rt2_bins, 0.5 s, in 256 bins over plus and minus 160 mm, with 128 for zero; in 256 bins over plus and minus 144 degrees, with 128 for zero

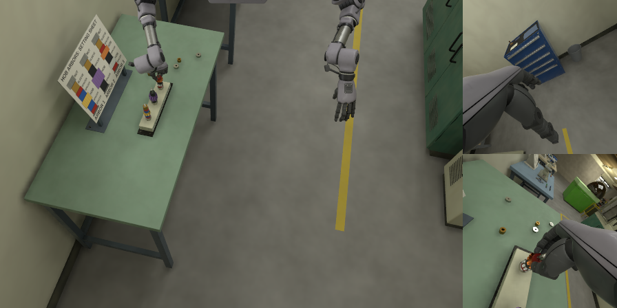R 86 -382 136, 0 0 -100, -91 42 0, 18, tips 15 29 124, 22 61 125, 5 63 125, -12 43 56, -28 40 50. L 408 432 305, 0 0 -100, -100 0 0, 96, tips 15 12 123, 26 -105 124, 5 -106 125, -16 -106 122, -40 -102 103. Base. Camera 1420 -91 1677, -50 4 -87, 2 100 3

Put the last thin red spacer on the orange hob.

0 128 128 128 128 128 128 202 127 118 131 128 132 129 128 134 130 128 128 128 128 128 128 128 128 128 128 128 128 0 128 128 128 128 128 128 128 128 128 128 128 128 128 128 128 128 128 128
